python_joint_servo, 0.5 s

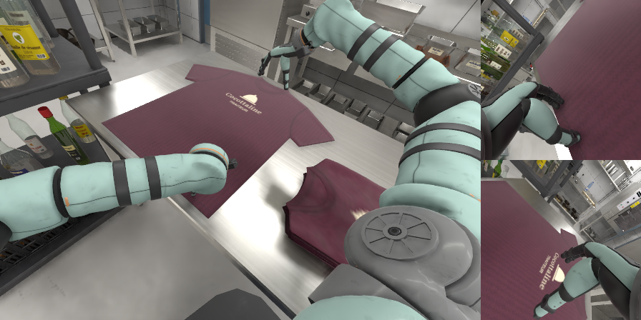R joints 55 94 -31 85 118 -75 19, 561 -481 190, 0 0 -100, 98 18 0, 81, tips 13 -10 103, 18 89 104, 3 90 105. L joints 98 6 -83 85 90 -120 157, 458 -134 14, 0 1 -100, -97 -26 -1, 53, tips 13 -7 105, 18 -72 105, 3 -72 105. Torso joints 180. Base. Head -35 40. Camera 169 -51 473, 48 -44 -76, -56 -82 12
right.servo_j([0.964, 1.636, -0.538, 1.480, 2.055, -1.305, 0.339])
right.gripper.move(0.081)
right.move_thumb(0.013, -0.010, 0.103)
right.move_index(0.018, 0.089, 0.104)
right.move_middle(0.003, 0.090, 0.105)
left.servo_j([1.709, 0.098, -1.451, 1.488, 1.577, -2.095, 2.732])
left.gripper.move(0.053)
left.move_thumb(0.013, -0.007, 0.105)
left.move_index(0.018, -0.072, 0.105)
left.move_middle(0.003, -0.072, 0.105)
torso.move(0.180)
base.move(0.000, 0.000, 0.000)
head.move(-0.610, 0.699)

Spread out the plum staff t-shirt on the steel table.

right.move_middle(0.003, 0.089, 0.105)
left.servo_j([1.709, 0.099, -1.450, 1.489, 1.579, -2.094, 2.730])
left.move_middle(0.004, -0.072, 0.105)
head.move(-0.609, 0.699)
